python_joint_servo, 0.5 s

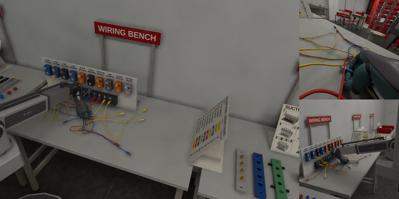R joints -14 76 170 -36 -101 162, 642 9 -4, 28 -32 -90, -75 -66 0, 0, tips 18 33 104, 19 60 104, 6 36 87, -8 31 77, -18 32 70. Torso joints 680. Base. Camera -146 -984 1047, 68 44 -58, 58 -81 6
arm.servo_j([-0.251, 1.322, 0.170, -0.634, -1.764, 2.833])
arm.gripper.move(0.000)
arm.move_thumb(0.018, 0.033, 0.104)
arm.move_index(0.019, 0.060, 0.104)
arm.move_middle(0.006, 0.036, 0.087)
arm.move_ring(-0.008, 0.031, 0.077)
arm.move_little(-0.018, 0.032, 0.070)
torso.move(0.680)
base.move(0.000, 0.000, 0.000)

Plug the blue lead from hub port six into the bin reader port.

arm.servo_j([-0.271, 1.324, 0.161, -0.632, -1.770, 2.851])
arm.move_thumb(0.018, 0.039, 0.102)
arm.move_index(0.020, 0.054, 0.102)
arm.move_middle(0.006, 0.034, 0.083)
arm.move_ring(-0.009, 0.029, 0.073)
arm.move_little(-0.017, 0.031, 0.066)
